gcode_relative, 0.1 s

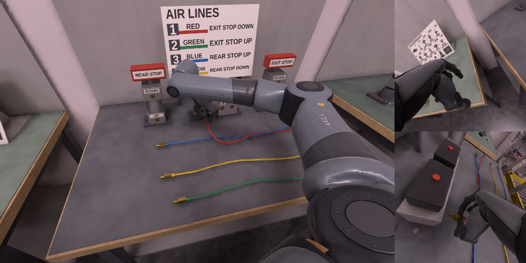R 614 -336 42, 15 13 -98, -52 -83 -19, 4, tips 17 31 107, 25 58 109, 6 45 63, -14 43 57. L 439 373 164, 0 0 -100, -100 -1 0, 38, tips 17 -9 123, 27 -84 125, 6 -44 75, -13 -40 67. Base. Head -28 42. Camera 124 -39 490, 66 -35 -67, -47 -88 0

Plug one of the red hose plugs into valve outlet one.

T1 G91 G1 X0.5 Y-1.2 Z0.2 A0.0 B0.0 C0.0 S0.0
T2 G91 G1 X0.0 Y0.0 Z0.0 A0.0 B0.0 C0.0 S38.3
